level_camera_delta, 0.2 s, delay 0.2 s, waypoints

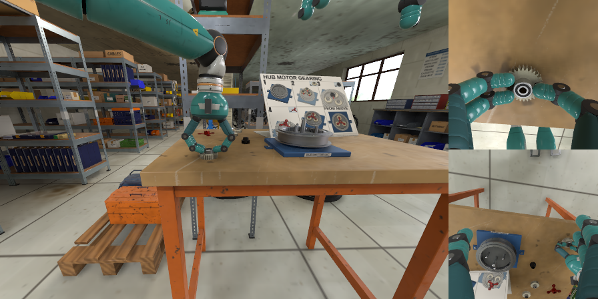R 173 -115 223, 0 100 0, -98 0 -21, 126, tips 0 -75 146, 12 74 147, -12 74 147. L -41 118 372, -5 100 0, 100 5 1, 20, tips 0 19 129, 12 -18 131, -12 -18 131. Base. Camera 130, 0 28 96, 100 0 0

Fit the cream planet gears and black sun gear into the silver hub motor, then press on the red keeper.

R500500500 L500500500501499500495t500500500i500507500m500504499
